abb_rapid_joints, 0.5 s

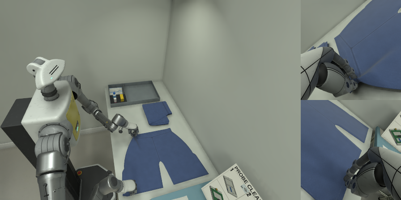R joints 3 70 -65 129 -13 -56 88, 383 -305 54, 1 0 -100, 100 4 1, 0, tips 19 52 131, 26 60 135, 6 51 133, -12 53 131. L joints 8 27 -52 116 -10 -79 60, 478 125 42, 1 0 -100, -100 0 -1, 0, tips 18 -48 134, 25 -64 135, 7 -62 135, -11 -59 131. Torso joints 852. Base. Camera 344 -708 1159, 23 73 -65, 97 -25 6
T_ROB_R: MoveAbsJ [3.4,69.5,-65.3,129.4,-13.3,-56.2,87.7], vmax, fine, tool0;
T_ROB_R: g_MoveTo 0.0;
T_ROB_R: Set_thumb [19.1,52.3,130.9];
T_ROB_R: Set_index [25.7,60.0,135.0];
T_ROB_R: Set_middle [5.5,51.1,133.0];
T_ROB_R: Set_ring [-11.6,53.2,131.4];
T_ROB_L: MoveAbsJ [7.6,26.7,-52.1,116.3,-10.3,-79.0,60.3], vmax, fine, tool0;
T_ROB_L: g_MoveTo 0.0;
T_ROB_L: Set_thumb [18.1,-47.7,133.6];
T_ROB_L: Set_index [24.6,-64.1,135.1];
T_ROB_L: Set_middle [6.9,-61.7,134.8];
T_ROB_L: Set_ring [-11.0,-58.7,131.3];
Set_torso [851.5];
Set_base [0.0,0.0,0.0];

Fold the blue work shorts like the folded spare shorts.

T_ROB_R: MoveAbsJ [6.2,70.6,-64.6,131.3,-9.1,-57.6,86.2], vmax, fine, tool0;
T_ROB_R: g_MoveTo 0.4;
T_ROB_R: Set_thumb [20.0,66.7,124.0];
T_ROB_R: Set_index [22.6,46.9,130.0];
T_ROB_R: Set_middle [5.5,48.5,131.7];
T_ROB_R: Set_ring [-11.6,55.2,131.4];
T_ROB_L: MoveAbsJ [9.0,26.5,-51.2,117.0,-8.7,-80.6,59.3], vmax, fine, tool0;
T_ROB_L: Set_thumb [20.0,-70.0,122.7];
T_ROB_L: Set_index [22.7,-50.8,130.0];
T_ROB_L: Set_middle [6.0,-55.9,132.6];
